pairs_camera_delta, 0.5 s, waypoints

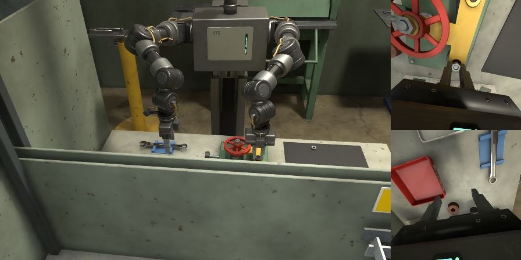R -103 53 1386, 4 80 60, 14 -60 79, 72. L 247 102 1349, 4 80 60, 99 5 -13, 18. Camera 1019, -4 -80 -60

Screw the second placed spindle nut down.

R: position x=+0 y=+0 z=+0 | L: position x=+1 y=+1 z=+1 rotation rx=+2.8 ry=+54.6 rz=+41.2 grip=-18
